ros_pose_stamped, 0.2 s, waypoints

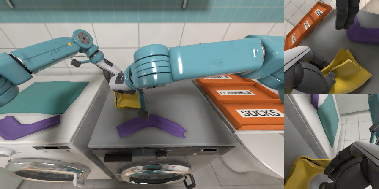R 511 61 151, 58 -12 -81, 29 95 7, 21, tips 15 29 124, 21 65 125, 4 65 125. L 611 140 107, 0 6 -100, -2 100 6, 0, tips 19 -60 113, 22 -75 128, 4 -67 126. Base. Head 0 40. Camera 211 0 389, 76 0 -65, 0 -100 0
right_pose: {position: {x: 0.5115, y: 0.0608, z: 0.1507}, orientation: {x: 0.150, y: 0.938, z: -0.013, w: 0.311}}
right_gripper: {position: 0.0208}
right_thumb: {thumb_x: 0.0153, thumb_y: 0.0290, thumb_z: 0.1243}
right_index: {index_x: 0.0208, index_y: 0.0648, index_z: 0.1250}
right_middle: {middle_x: 0.0042, middle_y: 0.0650, middle_z: 0.1248}
left_pose: {position: {x: 0.6109, y: 0.1400, z: 0.1074}, orientation: {x: -0.009, y: 1.000, z: 0.028, w: 0.002}}
left_gripper: {position: 0.0000}
left_thumb: {thumb_x: 0.0193, thumb_y: -0.0598, thumb_z: 0.1126}
left_index: {index_x: 0.0216, index_y: -0.0754, index_z: 0.1283}
left_middle: {middle_x: 0.0040, middle_y: -0.0668, middle_z: 0.1263}
base: {forward: 0.0000, left: 0.0000, turn_left: 0.000}
head: {pan: 0.000, tilt: 0.701}

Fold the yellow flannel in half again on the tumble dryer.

right_pose: {position: {x: 0.5214, y: 0.1153, z: 0.1503}, orientation: {x: 0.113, y: 0.933, z: -0.026, w: 0.341}}
right_gripper: {position: 0.0209}
right_thumb: {thumb_x: 0.0155, thumb_y: 0.0291, thumb_z: 0.1243}
right_index: {index_x: 0.0208, index_y: 0.0649, index_z: 0.1250}
right_middle: {middle_x: 0.0042, middle_y: 0.0652, middle_z: 0.1249}
left_pose: {position: {x: 0.6110, y: 0.1401, z: 0.1074}, orientation: {x: -0.009, y: 0.999, z: 0.034, w: 0.002}}
left_thumb: {thumb_x: 0.0201, thumb_y: -0.0650, thumb_z: 0.1095}
left_index: {index_x: 0.0213, index_y: -0.0709, index_z: 0.1280}
left_middle: {middle_x: 0.0042, middle_y: -0.0650, middle_z: 0.1259}
head: {pan: 0.002, tilt: 0.701}
